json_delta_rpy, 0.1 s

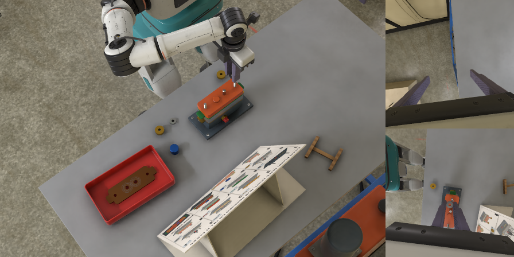R 429 -120 1087, -1 0 -100, 100 -5 -1, 21. L 494 453 1059, 0 0 -100, 0 -100 0, 128. Base. Camera 1082 -727 2562, -36 24 -90, 65 76 -6

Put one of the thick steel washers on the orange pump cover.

{"right": {"position": {"x": 2.0, "y": 0.8, "z": -6.0}, "grip": 0.00}}
